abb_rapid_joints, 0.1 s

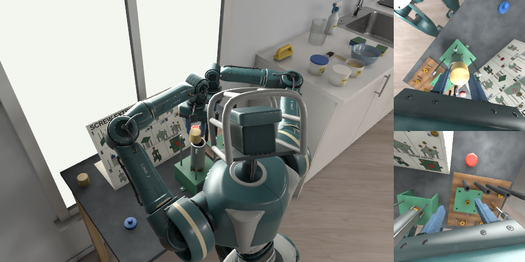R joints 114 52 -106 98 104 -91 21, 471 -271 204, 1 0 -100, 38 -93 0, 70. L joints 122 2 -90 89 -58 92 -152, 345 -79 295, -1 0 -100, 86 51 -1, 43. Torso joints 356. Base. Camera -301 483 1090, 55 -49 -68, -65 -76 2
T_ROB_R: MoveAbsJ [114.4,52.4,-106.3,97.8,104.4,-91.0,21.2], vmax, fine, tool0;
T_ROB_R: g_MoveTo 69.8;
T_ROB_L: MoveAbsJ [121.7,1.9,-90.0,88.6,-58.0,91.7,-151.9], vmax, fine, tool0;
T_ROB_L: g_MoveTo 43.4;
Set_torso [355.7];
Set_base [0.0,0.0,0.0];

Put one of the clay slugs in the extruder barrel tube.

T_ROB_R: MoveAbsJ [114.4,52.3,-106.3,97.8,104.5,-91.0,21.2], vmax, fine, tool0;
T_ROB_L: MoveAbsJ [120.9,-1.1,-90.8,86.0,-59.4,90.4,-152.6], vmax, fine, tool0;
T_ROB_L: g_MoveTo 36.9;
Set_base [0.0,-0.1,0.0];
